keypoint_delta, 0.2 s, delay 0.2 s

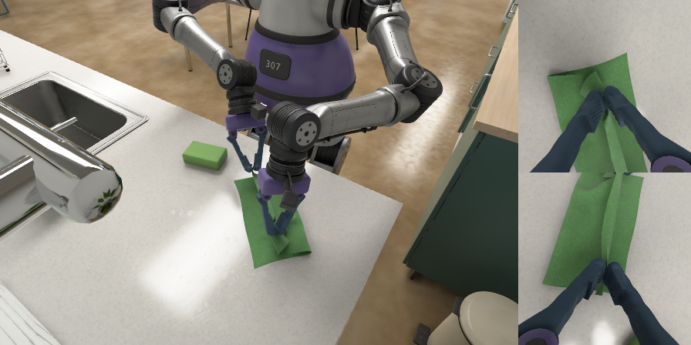R -21 524 545, 16 76 -63, -97 0 -24, 1. L 26 528 377, -13 95 -30, -95 -21 -23, 1. Camera 1491, -1 71 71, 100 1 0

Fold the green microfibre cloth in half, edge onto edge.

R482521496517501505484501496 L485519496484496495516503503
